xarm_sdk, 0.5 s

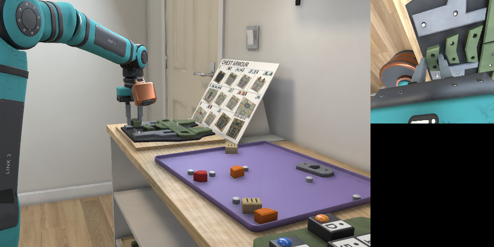R 381 591 64, 0 0 -100, 98 22 0, 27. Base. Camera 372 -739 333, 14 97 -21, 99 -14 0
arm.set_servo_cartesian([380.8, 590.5, 63.5, -179.8, 0.1, 102.8])
arm.set_gripper_position(212)
base.move(0.0, 0.0, 0.0)

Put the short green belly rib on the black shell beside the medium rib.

arm.set_servo_cartesian([381.3, 591.2, 57.7, -179.7, 0.0, 102.8])
arm.set_gripper_position(129)
base.move(0.1, 0.2, 0.0)
